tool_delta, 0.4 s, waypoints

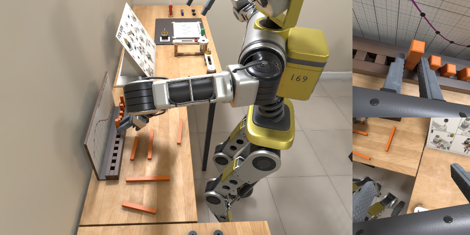R 85 392 1082, -51 82 -27, -47 -1 88, 110. L -219 715 698, -79 62 -3, -4 0 100, 21. Base. Camera 769, 0 69 72, 100 0 0

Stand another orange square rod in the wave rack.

L500499471500500499500 B500500500
